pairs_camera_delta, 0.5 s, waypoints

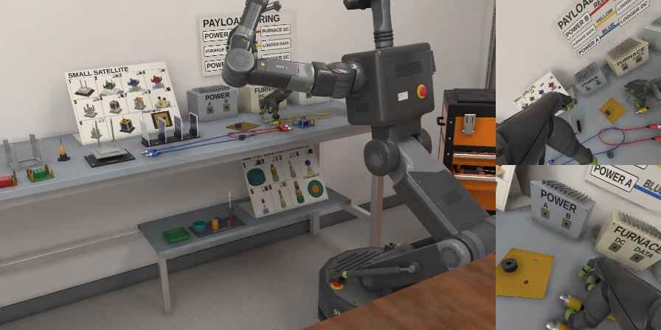R 82 -200 2140, -20 96 20, -47 -27 84, 44, tips 13 6 121, 15 87 121, 6 43 74, -10 40 66, -21 39 60. L -7 -410 1862, 5 94 33, 59 24 -77, 96, tips 15 12 123, 21 -106 124, 4 -106 125, -13 -107 122, -28 -104 102. Base. Camera 1341, -4 -94 -33

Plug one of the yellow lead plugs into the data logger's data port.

R: position x=-2 y=+17 z=+6 rotation rx=+0.0 ry=+0.0 rz=+0.1 grip=-9 thumb thumb_x=+2 thumb_y=+7 thumb_z=-11 index index_x=+0 index_y=-6 index_z=-10 middle middle_x=+0 middle_y=+1 middle_z=+0 ring ring_x=+0 ring_y=+0 ring_z=-1 little little_x=+0 little_y=+1 little_z=+0 | L: position x=+0 y=+0 z=+0 | base forward=+0 left=+0 turn_left=+0.0
